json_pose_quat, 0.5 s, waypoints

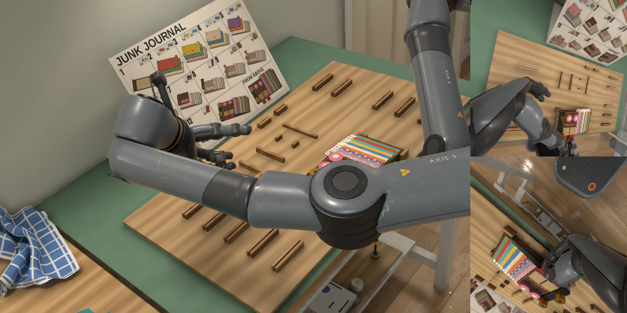R 390 56 849, 98 -14 -13, -13 0 -99, 0, tips 17 41 122, 24 53 124, 6 53 124, -14 43 57. L 612 227 986, -58 -74 -34, -51 1 86, 83, tips 17 3 123, 28 -96 125, 6 -97 125, -13 -40 67. Base. Camera 117 865 1581, 49 -63 -61, -84 -52 -14
{"right": {"position": [0.390, 0.056, 0.849], "rotation": [0.428, -0.498, 0.564, -0.500], "gripper": 0.000, "thumb": [0.017, 0.041, 0.122], "index": [0.024, 0.053, 0.124], "middle": [0.006, 0.053, 0.124], "ring": [-0.014, 0.043, 0.057]}, "left": {"position": [0.612, 0.227, 0.986], "rotation": [0.571, 0.700, -0.424, -0.071], "gripper": 0.083, "thumb": [0.017, 0.003, 0.123], "index": [0.028, -0.096, 0.125], "middle": [0.006, -0.097, 0.125], "ring": [-0.013, -0.040, 0.067]}, "base": [0.000, 0.000, 0.000]}

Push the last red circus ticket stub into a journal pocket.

{"right": {"position": [0.396, 0.056, 0.849], "thumb": [0.018, 0.045, 0.121], "index": [0.024, 0.051, 0.124], "middle": [0.006, 0.052, 0.123], "ring": [-0.013, 0.042, 0.057]}, "left": {"index": [0.028, -0.095, 0.125]}}
